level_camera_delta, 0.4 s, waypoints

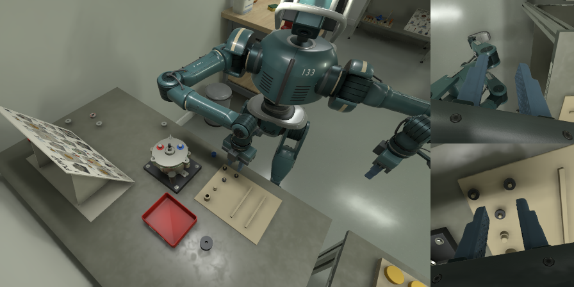R 117 689 463, 0 100 0, 77 0 -64, 32. L 558 597 393, 0 100 1, -77 1 -64, 32. Base. Camera 777, 5 77 63, 100 -6 0

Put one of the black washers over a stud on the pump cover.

R515537498500493500500 L500500500 B500500500
